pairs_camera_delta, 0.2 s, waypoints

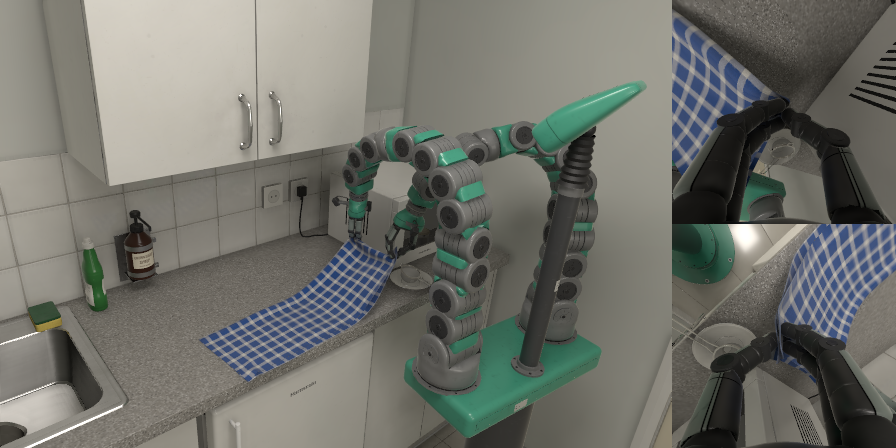R 178 87 1567, -36 84 41, -93 -27 -25, 0, tips 0 -13 147, 12 4 148, -12 4 147. L 69 30 1677, 0 78 63, 28 -60 75, 0, tips 0 6 146, 12 -7 147, -12 -5 147. Camera 870, 5 -91 -40

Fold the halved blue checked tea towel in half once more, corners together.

R: position x=-2 y=-45 z=-7 rotation rx=+3.9 ry=-9.9 rz=-3.1 thumb thumb_x=+0 thumb_y=+19 thumb_z=-9 index index_x=+0 index_y=-16 index_z=-8 middle middle_x=+0 middle_y=-15 middle_z=-7 | L: position x=-1 y=-44 z=-6 rotation rx=+3.9 ry=+7.1 rz=+9.1 thumb thumb_x=+0 thumb_y=-16 thumb_z=-8 index index_x=+0 index_y=+13 index_z=-6 middle middle_x=+0 middle_y=+13 middle_z=-6
